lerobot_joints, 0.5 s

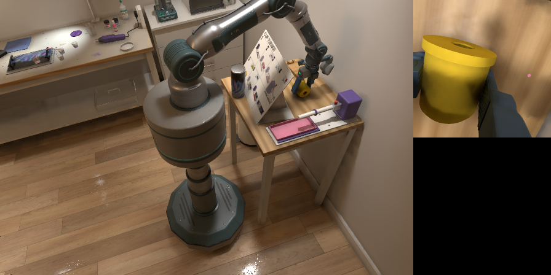R joints -5 67 78 6 32 94, 681 65 865, 5 6 -100, 100 -7 4, 67. Torso joints 353. Base. Camera -131 -871 1843, 15 64 -75, 94 -34 -10
{"j1.pos": -4.6, "j2.pos": 67.2, "j3.pos": 77.8, "j4.pos": 5.6, "j5.pos": 31.9, "j6.pos": 94.1, "grip.pos": 74, "t1.pos": 352.5, "forward.pos": 0.0, "left.pos": 0.0, "turn_left.pos": 0.0}

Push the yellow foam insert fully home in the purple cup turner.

{"j1.pos": -4.6, "j2.pos": 67.3, "j3.pos": 77.7, "j4.pos": 5.6, "j5.pos": 32.2, "j6.pos": 94.2, "grip.pos": 62, "t1.pos": 352.5, "forward.pos": 0.0, "left.pos": 0.2, "turn_left.pos": 0.0}
